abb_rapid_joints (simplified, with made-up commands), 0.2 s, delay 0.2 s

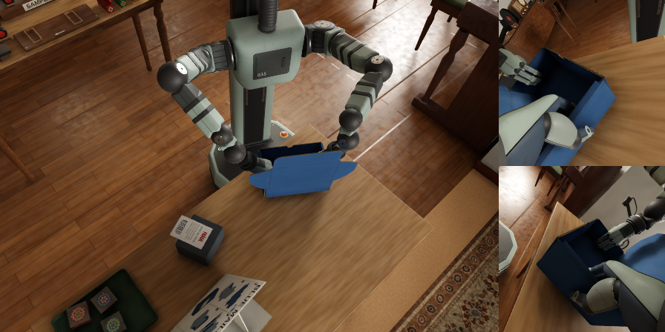R joints 130 35 29 106 9 -29 -92, 475 -140 821, -1 -2 -100, 15 99 -2, 4, tips 13 34 103, 19 50 104, 3 51 104, -10 51 101. L joints 106 20 71 78 67 -33 -130, 497 92 815, 1 30 -95, 24 92 29, 4, tips 13 -32 103, 17 -49 104, 3 -49 103, -11 -46 99. Torso joints 605. Base. Camera 1161 -399 2017, -52 16 -84, 28 96 1
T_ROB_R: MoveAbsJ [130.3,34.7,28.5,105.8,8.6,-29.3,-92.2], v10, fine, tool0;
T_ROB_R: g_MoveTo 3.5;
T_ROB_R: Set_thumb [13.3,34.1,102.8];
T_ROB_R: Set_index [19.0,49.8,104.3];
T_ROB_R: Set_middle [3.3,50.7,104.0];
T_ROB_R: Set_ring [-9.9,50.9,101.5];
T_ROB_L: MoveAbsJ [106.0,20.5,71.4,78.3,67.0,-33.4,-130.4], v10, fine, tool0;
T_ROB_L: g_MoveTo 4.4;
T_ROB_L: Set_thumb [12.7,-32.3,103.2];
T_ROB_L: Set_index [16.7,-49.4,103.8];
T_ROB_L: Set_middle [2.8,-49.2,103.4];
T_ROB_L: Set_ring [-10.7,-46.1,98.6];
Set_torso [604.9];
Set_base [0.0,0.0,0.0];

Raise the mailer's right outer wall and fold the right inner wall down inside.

T_ROB_R: MoveAbsJ [130.9,30.7,32.4,106.2,8.9,-28.1,-86.7], v150, fine, tool0;
T_ROB_R: g_MoveTo 0.6;
T_ROB_R: Set_thumb [19.2,67.1,80.8];
T_ROB_R: Set_index [16.9,34.7,97.4];
T_ROB_R: Set_middle [3.6,44.1,101.2];
T_ROB_R: Set_ring [-9.9,45.9,99.5];
T_ROB_L: MoveAbsJ [109.5,24.5,69.7,80.3,68.7,-35.8,-133.1], v150, fine, tool0;
T_ROB_L: g_MoveTo 0.0;
T_ROB_L: Set_thumb [15.9,-63.5,85.1];
T_ROB_L: Set_index [16.7,-33.6,97.0];
T_ROB_L: Set_middle [3.2,-45.3,101.9];
T_ROB_L: Set_ring [-9.2,-39.5,95.9];
